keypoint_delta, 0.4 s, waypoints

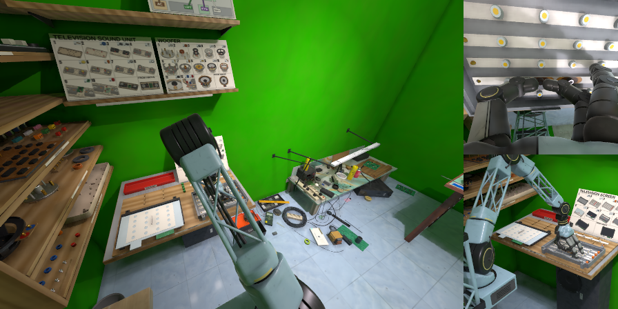R -99 807 693, 11 99 4, 91 -11 40, 6, tips 0 -16 158, 30 99 175, 0 13 160, -30 98 175. Base. Camera 838, 0 54 84, 100 0 0

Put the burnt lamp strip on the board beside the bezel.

R494457500505500503494501498t500507496i500495501m500489494r500498500
